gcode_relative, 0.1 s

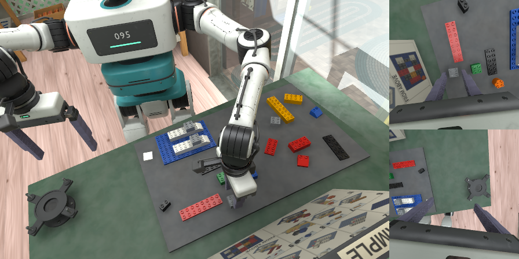R 495 -154 237, 0 0 -100, 0 -100 0, 128. L 609 254 57, -1 0 -100, -98 -18 1, 48. Base. Camera 895 176 718, -64 0 -77, 13 99 -10

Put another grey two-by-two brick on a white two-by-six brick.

G4 P0
